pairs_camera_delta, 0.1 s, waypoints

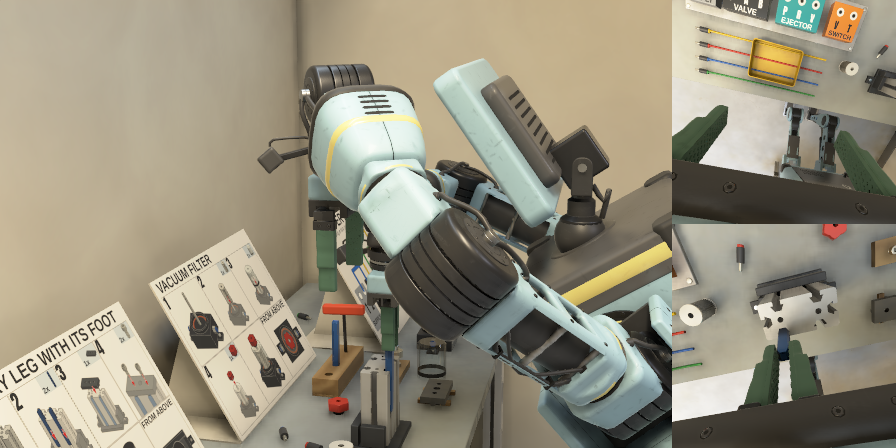R 85 185 1514, 1 98 22, 28 -21 94, 12. L 7 53 1155, 2 98 21, 27 -21 94, 110. Base. Camera 679, -2 -98 -21

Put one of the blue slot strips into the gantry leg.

R: position x=-1 y=+14 z=+3 rotation rx=-0.6 ry=-0.2 rz=-0.4 grip=-12 | L: position x=-1 y=+0 z=+0 rotation rx=-0.3 ry=-0.1 rz=+0.0 | base forward=+0 left=+0 turn_left=+0.0
